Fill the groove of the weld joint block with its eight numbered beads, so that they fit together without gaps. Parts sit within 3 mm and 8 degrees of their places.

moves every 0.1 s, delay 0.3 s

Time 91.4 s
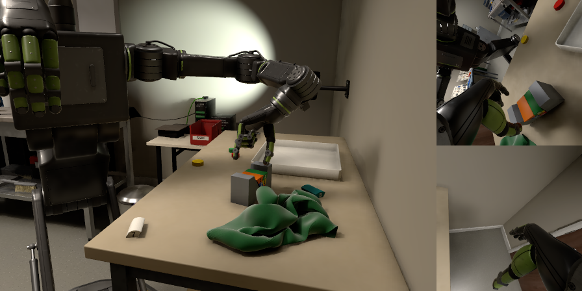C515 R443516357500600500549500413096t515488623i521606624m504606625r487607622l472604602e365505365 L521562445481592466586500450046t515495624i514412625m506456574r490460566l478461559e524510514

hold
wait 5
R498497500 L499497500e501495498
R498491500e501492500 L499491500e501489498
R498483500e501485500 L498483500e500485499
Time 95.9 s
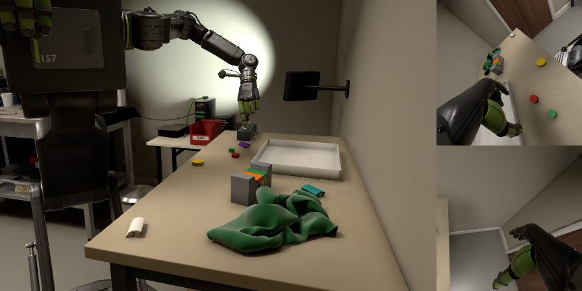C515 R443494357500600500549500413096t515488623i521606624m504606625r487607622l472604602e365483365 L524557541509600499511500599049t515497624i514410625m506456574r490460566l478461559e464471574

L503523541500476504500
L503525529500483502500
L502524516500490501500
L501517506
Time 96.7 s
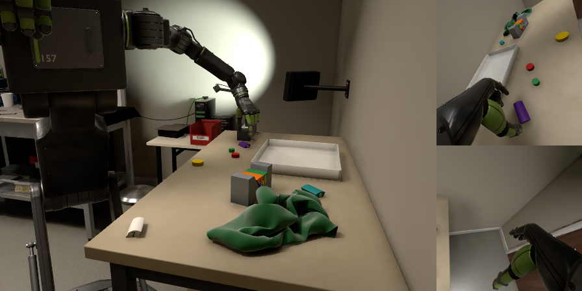C515 R443493358500600500549500413096t515488623i521606624m504606625r487607622l472604602e365483365 L526574569500600499458501591049t515497624i514410625m506456574r490460566l478461559e460484576

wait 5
L500499499
hold
L499499499
hold
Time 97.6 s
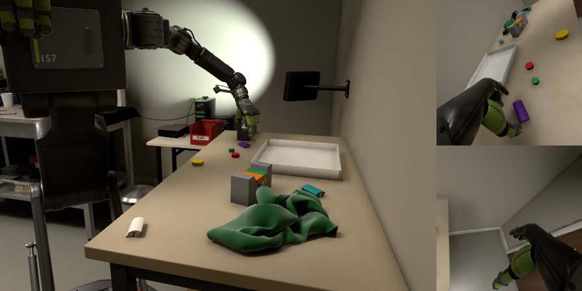C515 R443493358500600500549500413096t515488623i521606624m504606625r487607622l472604602e365483365 L526575569500600500458500591049t515497624i514410625m506456574r490460566l478461559e460485576

hold
L500502501
L501506502
L501514501
L500519500
L501518499
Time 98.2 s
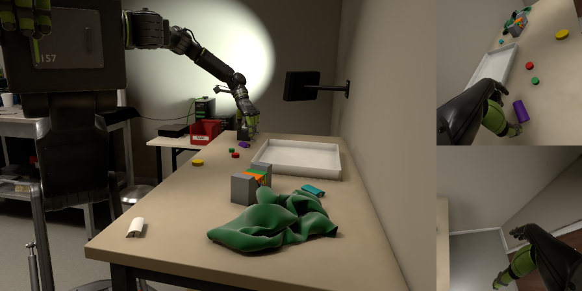C515 R443493358500600500549500413096t515488623i521606624m504606625r487607622l472604602e365483365 L526575569500600500458500591049t515497624i514410625m506456574r490460566l478461559e460486576

L500513499
L499508499
L499503500e499508499
hold
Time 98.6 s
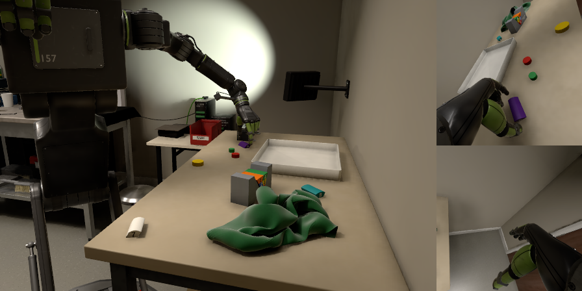C515 R443493358500600500549500413096t515488623i521606624m504606625r487607622l472604602e365483365 L527583569500600500458500591049t515497624i514410625m506456574r490460566l478461559e462492575

L499499500
hold
hold
hold
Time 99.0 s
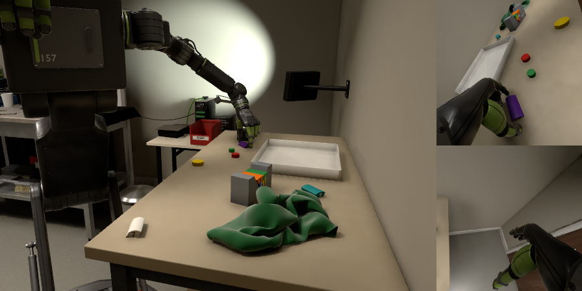C515 R443493357500600500549500413096t515488623i521606624m504606625r487607622l472604602e365483365 L527585569500600500458500591049t515497624i514410625m506456574r490460566l478461559e462495574

Lt500488500i500512500
hold
Lt500489500i500511500
Lt501499500i501501500
Lt501495500i502506500m500500499r500500499l501500499
Lt501489499i502512499m500500497r500500497l501500497
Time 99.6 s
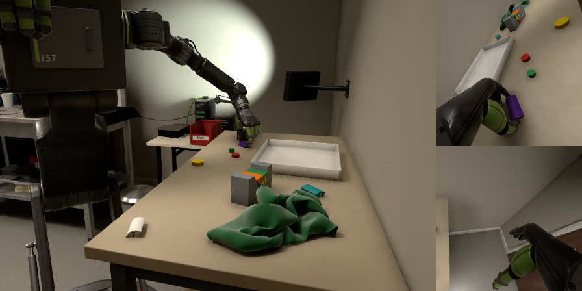C515 R443493358500600500549500413096t515488623i521606624m504606625r487607622l472604602e365483365 L527585569500600500458500591035t515487624i514419625m506456574r490460566l478461559e462495574

L499493500t500487498i501514498
L499484501t501484498i501515498m500500497r500500497l501500497
L499471500500501500500i501515498m500500497r500500497l501500498
L499458496500502500500m500500497l500500498
Re501500499 L499452487500506500500m500500497r500500497l500500498e495466502
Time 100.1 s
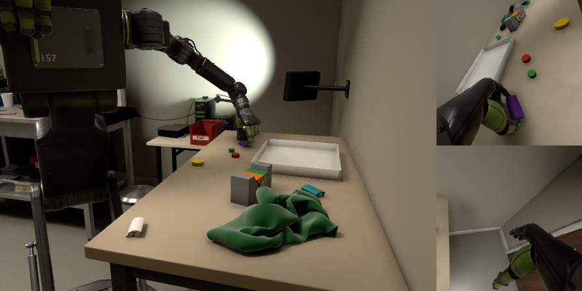C515 R443493358500600500549500413096t515488623i521606624m504606625r487607622l472604602e365483365 L527584569500600500458500591033t515487624i515421625m506456571r490460563l479461557e461494575

L499452476500512500500e500466500
L498460465499518500500m500500497r500499497l500499498e505472498
L498472456499524500500e513480496
L497484449500528500500m500500497r500499498l500499498
